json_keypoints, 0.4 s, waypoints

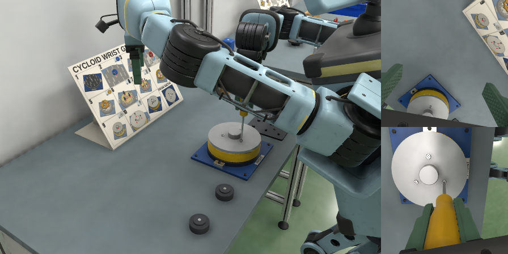R 356 39 195, 0 0 -100, -98 -21 0, 27. L 618 188 301, 0 0 -100, 60 -80 0, 110. Base. Camera 12 855 688, 46 -70 -54, -84 -54 0
{"right": {"points": [355.9, 38.3, 315.2, 379.0, 43.5, 195.3, 333.3, 33.5, 195.2]}, "left": {"points": [618.3, 188.5, 421.2, 657.1, 136.1, 301.4, 579.6, 239.9, 300.9]}, "base": [0.0, 0.0, 0.000]}

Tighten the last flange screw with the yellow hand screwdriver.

{"right": {"points": [354.0, 39.3, 314.6, 360.4, 47.4, 194.7, 349.3, 30.5, 194.6]}, "left": {"points": [618.3, 188.6, 421.0, 657.1, 136.2, 301.2, 579.5, 240.0, 300.8]}, "base": [-0.2, -0.1, 0.000]}
